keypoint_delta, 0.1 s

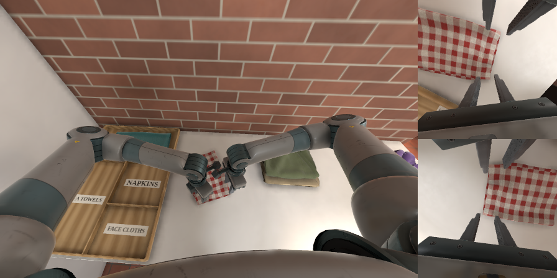R 97 696 278, -2 100 -1, -30 0 95, 42. L -38 696 235, 2 100 -2, 62 -3 -78, 41. Base. Head -7 51. Camera 1577, 0 78 63, 100 0 0

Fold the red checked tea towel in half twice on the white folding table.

R500500500501500500501500500 L506500499486501497507499510 B500500500
